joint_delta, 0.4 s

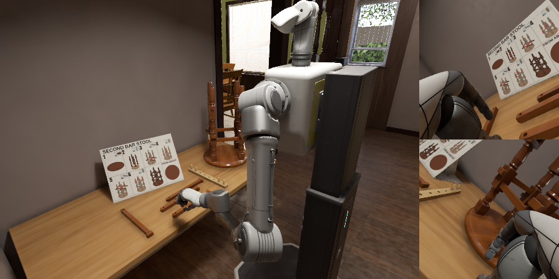R joints 3 74 -66 118 -36 -39 104, 409 -335 723, 20 4 -98, 97 16 20, 13, tips 15 30 134, 16 72 136, 7 47 80, -11 44 71. L joints -22 30 -34 104 -74 -45 103, 424 285 703, 56 15 -82, -79 -21 -58, 13, tips 15 -30 134, 17 -72 135, 7 -47 80, -11 -43 71. Torso joints 729. Base. Camera -309 852 1411, 64 -67 -39, -74 -68 -4

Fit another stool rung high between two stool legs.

R498501501500498501502499t500499500i500500500m500500499r500500499 L500500500500499500500500t500500500i500500500m500500500r500500499 B502625497
